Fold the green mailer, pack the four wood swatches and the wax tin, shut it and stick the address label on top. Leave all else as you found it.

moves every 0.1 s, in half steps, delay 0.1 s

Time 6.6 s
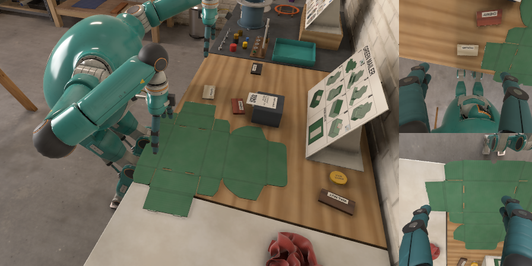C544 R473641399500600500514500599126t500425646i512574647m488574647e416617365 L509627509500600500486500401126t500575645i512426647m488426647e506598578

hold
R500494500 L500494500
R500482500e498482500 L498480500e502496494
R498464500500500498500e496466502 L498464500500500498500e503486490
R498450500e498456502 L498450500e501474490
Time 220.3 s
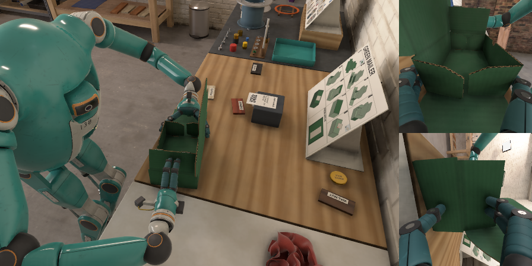C544 R483663376511510599501400510075t500453645i512545646m488545647e402652312 L488676433490522403401500511126t500587638i512416640m488417641e441653541

Lm500497499
R500500502498500500500t500497500i500503500m500502499 Li500501500
R500500506494500500500t500496500m500503499 Lm500498499
R497500508488500501500i500504500m500504499 Lt500501500
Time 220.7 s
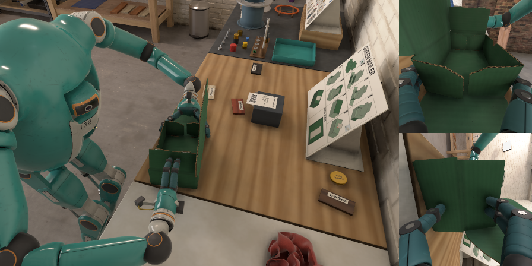C544 R483663377511511599501401511077t500452645i512546646m488545646e402652312 L488676433490522403401500510126t500587637i512416640m488414639e441653541

R497498510482500503500i500502500m500504500
R501498510476500502500m500504500
R501500512476500502500 Li500500501
R501502514476500502500m500502501e513466483
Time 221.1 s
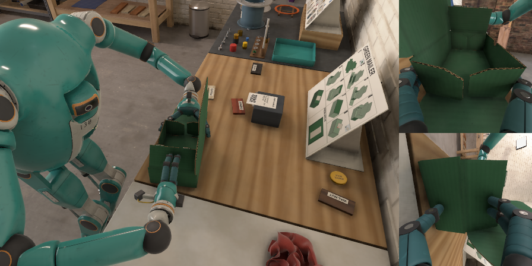C544 R483663379511525596503403525082t500450645i512549646m488549646e403648309 L488675433490522403401500510126t500589637i512415640m488414639e441653541

R501504514476500502500m500500501e515464483 Li500500501
R501502512476500502500t500501500m500498500 Li500501500
R501504512474500502500m500498500
R499504512474500502500t500502500i500499500m500497500
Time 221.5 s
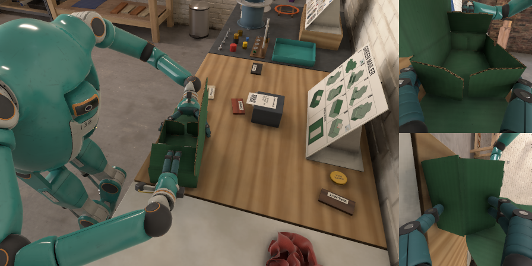C544 R483664381510541591505409541083t500450645i512549646m488550646e406641305 L488676433490522403401500510126t500589637i512414640m488414639e441653541

R499506510474500502500t500504500i500496500
R499508508476500502500t500508500i500493500m500494500
R500506506484498501500t500512500i500489500m500491500
Rt500509499i500491500
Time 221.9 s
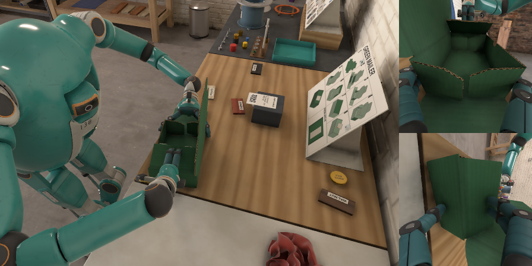C544 R483666383509557582506418556075t500455645i512547646m488548646e409635304 L488676433490522403401500511126t500589637i512414639m488414639e441653541

R500502500498500500500t500494500i500502500m500501500
Rt500491500i500505500m500504500
Rt500490500i500506500m500505500
Rt500496500i500504500m500504500 L500500500
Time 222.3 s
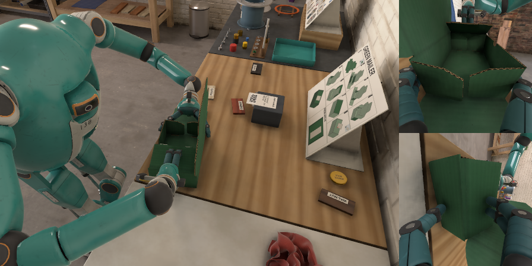C544 R483666383509558581506418558077t500452646i512546646m488546646e410634304 L488676433490522403401500511126t500589637i512414639m488414639e441653541

Rt500501500
Rt500501500
Rt500501500i500501501
Rt500503500i500497500m500497500
R500502506496502502500t500506500i500495500m500495500
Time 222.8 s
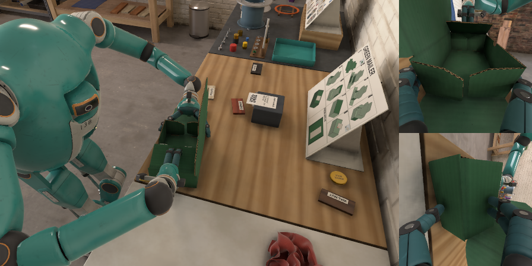C544 R483666383509558581506418557081t500451645i512549646m488549646e410634304 L488675433490522403401500511126t500589637i512414639m488414639e441653541

R497502510490504501500t500513500i500489500m500489501 Lt500501499i500499499m500499499
R497506510482502501500t500521497i500483499m500483499 Lt500503498i500497498m500497498
R499508510478500503500t500516498i500487499m500487499 Lt500504497i500496497m500496497
R501508508478500503500t500512498i500488499m500488499
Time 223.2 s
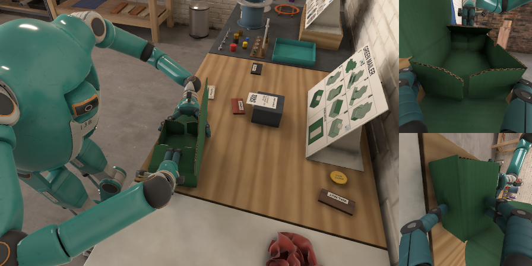C544 R483667384510563577508423563064t500461645i512542646m488542647e411632303 L488675433490522403401500511126t500591635i512413638m488413638e441653541

R501508508478500503500t500505500i500494500m500494500
R500510506478500503500t500499500i500500501m500500501
R500512506476500502500i500502500m500502500
R500512506476500504500t500498500i500502500m500502500
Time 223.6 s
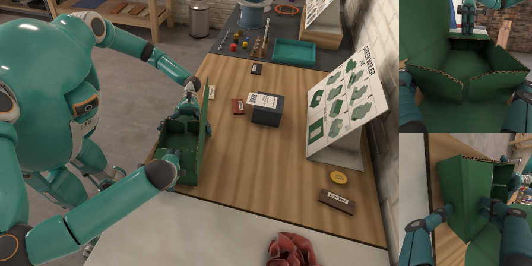C544 R483669385508575565509434575048t500469644i512534646m488534646e416628304 L488675433490522403401500511126t500594633i512410636m488410636e441653541

R500510504476500504500t500499501i500499500m500499500
R500510500476500502500t500505500i500495500m500495500
R498510500476500502500t500505500
R498508500476500502500
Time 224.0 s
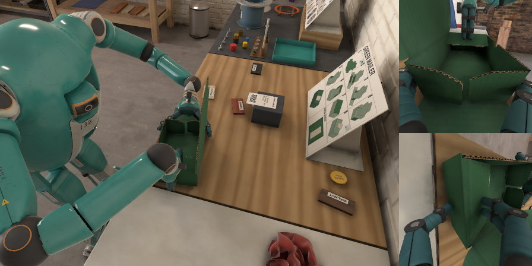C544 R483671385506586551511448585051t500467645i512535646m488535646e422625307 L488675433490522403401500511126t500594633i512410636m488410636e441653541

R500510498474500502500t500503500i500496500m500496500
R500510496474500502500t500503500i500495500m500495500
R498510498476500504500t500503500 Lt500499500
R498508496476500504500t500503500i500495500m500495500
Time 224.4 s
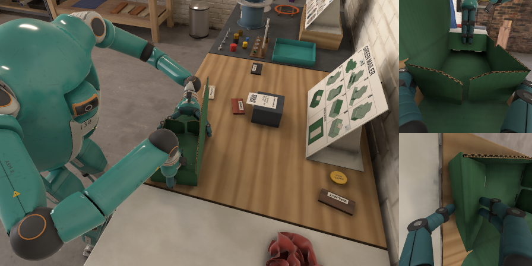C544 R483673385505594535512465593042t500472644i512532646m488532646e428622310 L488675433490522403401500511126t500594633i512410636m488410636e441653541

R498508496476500502500t500503500i500495500m500495500 Li500499499
R498506498484500501500 Lt500500501m500499499
Rt500503500i500495500m500496500
Rm500496500
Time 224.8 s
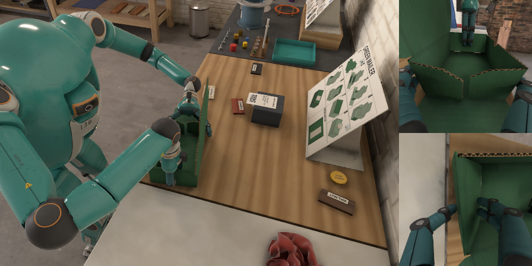C544 R482674384503598520512479597035t500476644i512528646m488528646e433620314 L488676433490522403401500510126t500593633i512410636m488410636e441653541

Rt500504499i500495499m500495499 Lt500499500
Rt500505499i500494499m500494499
Rt500506499i500494499m500494499
Rt500507498i500494499m500494499
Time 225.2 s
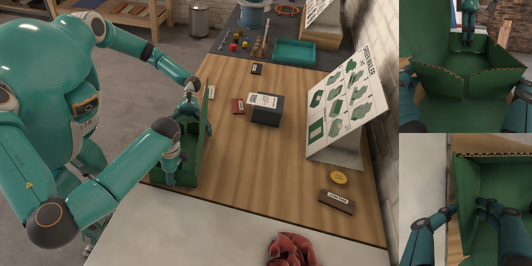C544 R482674384503598520512480597032t500477644i512526646m488526646e433620314 L488675433490522403401500510126t500592634i512409635m488409635e441653541

Rt500508498i500493499m500494499
Rt500509498i500493499m500493499
Rt500509497i500492498m500492498
Rt500510497i500492498m500492498
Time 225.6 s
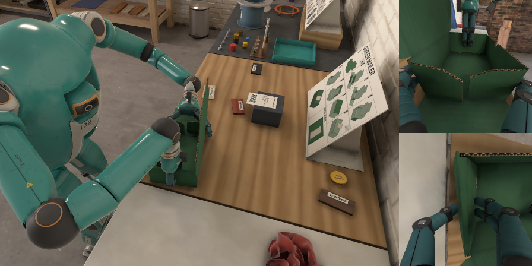C544 R482674384503598520512480597025t500480644i512522646m488522646e433620314 L488675433490522403401500510126t500592634i512409635m488409635e441653541

Rt500510497i500491498m500491498
Rt500508498
R502500500498500502500t500509497i500492498m500492498
R502502504490500501500t500511496i500490497m500491497e517488513
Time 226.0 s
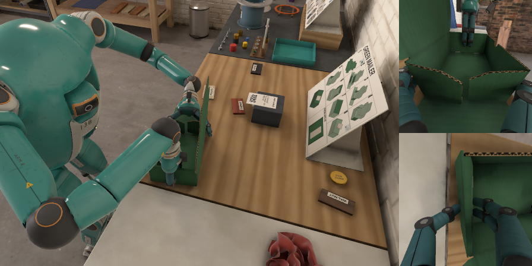C544 R482674384503598520512480597019t500483644i512519646m488519646e433620314 L488675433490522403401500511126t500592634i512409635m488409635e441653541

R502502506484500501500t500513495i500489496m500489496
R502504504484500501500t500514494i500489496
R500506500486500503500t500516494m500489497
R500504496486500503500t500517493i500489497m500489497 Lt500499501i500501501m500501501
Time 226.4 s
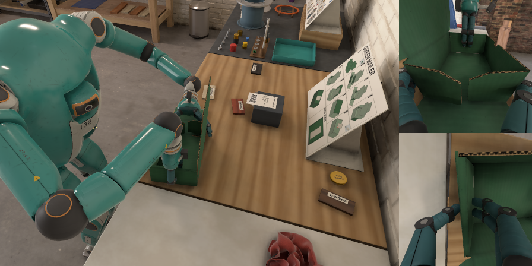C544 R482675385502599511512489599018t500483644i512518645m488518645e437618318 L488675433490522403401500511126t500592634i512409635m488409635e441653541

R498506494488500501500i500488497 Lt500497502i500503502m500503502
R498508494490500501500t500518492i500487496m500487496
R499508492490500501500 Lt500496502i500504502m500503502
Rt500520491i500486496m500486496
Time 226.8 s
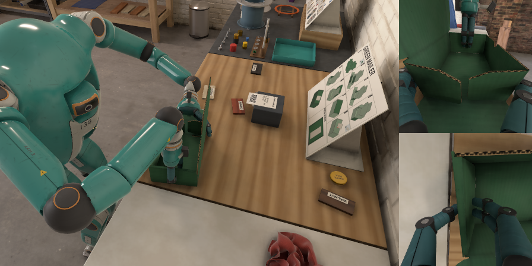C544 R482675384501600503512497599018t500483644i512518645m488518645e440617320 L488675434490522403401500510126t500591635i512410636m488411636e441653541

Lt500499501i500502501
Li500500501
Lt500501500m500499500
Rt500521490i500486496
hold
Li500502501
hold
R498508496498500502500t500524488i500483495m500484495
R500506496502500502500t500526486i500482494m500482494
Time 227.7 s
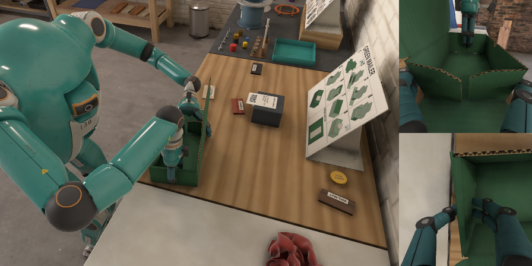C544 R482675384501600501512499599017t500483645i512518645m488518645e441617321 L488675434490522403401500510126t500591635i512411637m488411637e440653541

R500504498506500500500i500481493 Li500501500
R500502498510500499500
R500500496512500499500
R500500494512500499500
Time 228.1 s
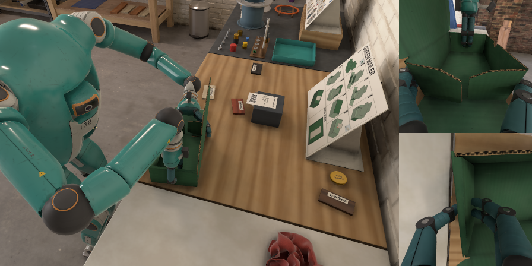C544 R482675384501600506512494599016t500484644i512517645m488517645e439618319 L488676433490522403401500510126t500591635i512411637m488411637e440653541

R500500494512500499500 Li500500501
hold
hold
Rm500481493
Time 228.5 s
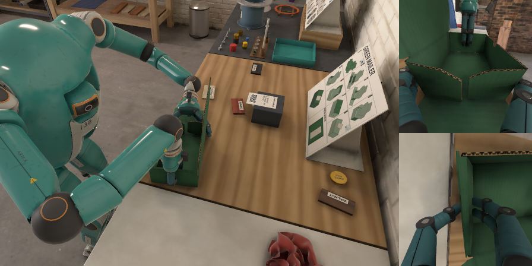C544 R483674383502599514512486598016t500485644i512518646m488518646e436619316 L488675433490522403401500510126t500590635i512410637m488411637e441653541

hold
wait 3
R500502502498500500500t500518491i500487495m500487495
R500504506496500500500t500505498i500496499m500496499
R499508508494500502500t500499500i500501500m500501500
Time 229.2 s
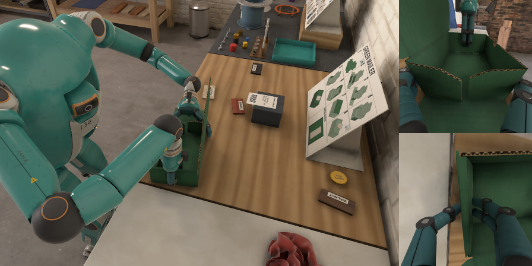C544 R483675383502599513512487598016t500485644i512518646m488518646e436619316 L488675433490522403401500510126t500590635i512410637m488411637e440653541

R501514508492500501500t500498500i500503500m500502500
R501520508490500501500t500498500i500504500m500504500
R500518506492500501500t500497500i500505500m500505500
R500510504496500502500t500495500i500505500m500505500
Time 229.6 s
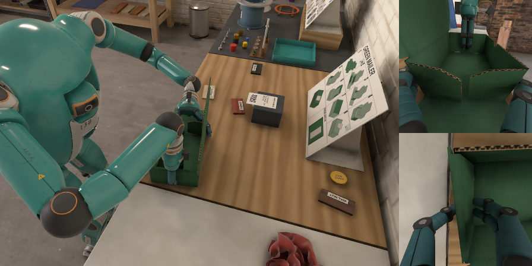C544 R483677384501600507512493599025t500479645i512521646m488521646e438619319 L488676433490522403401500510126t500590635i512410637m488411637e440653541

R500504500t500495501i500505501m500505501
Rt500495501i500505501m500504501
Rt500497501
Rt500499500 Lt500501499i500499498m500498498
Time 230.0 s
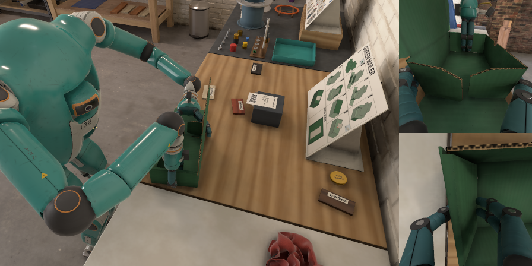C544 R483678384501600506512494599036t500474645i512527646m488527647e439619320 L488675433490522403401500510126t500590635i512410637m488411637e440653541

Rt500501500i500499500
Rt500504500i500496500
Rt500505500i500495500 Lt500501499m500498499
R498502500t500505500i500499500 Li500499500
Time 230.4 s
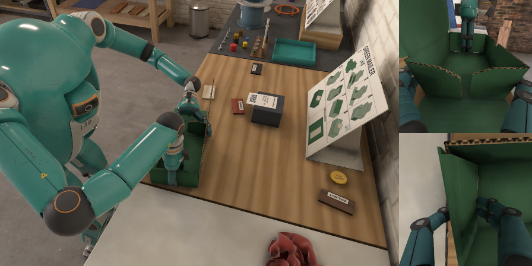C544 R483678384501600506512494599036t500475646i512527647m488528647e439619320 L488675433490522403401500510126t500591634i512410635m488410636e441653541

Rt500510497i500492498m500491498
Rt500520492i500484495m500483495
Rt500527487i500476492m500476492
Ri500481493m500482494
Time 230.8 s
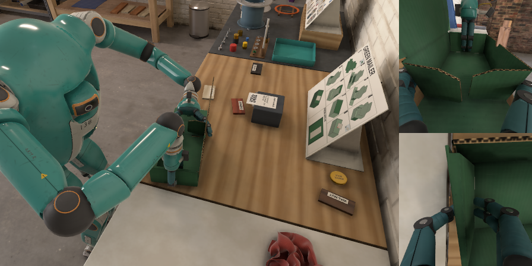C544 R482678384501600506512494599022t500482644i512521645m488521645e439620320 L488675433490522403401500511126t500592633i512408635m488408635e441653541

R502498500t500525488i500480493m500481494 Lt500500501
R502496500504500500500
R500496500t500523489i500483494m500484495
R500498500506500498500t500522489m500486495 Lt500497502i500502501
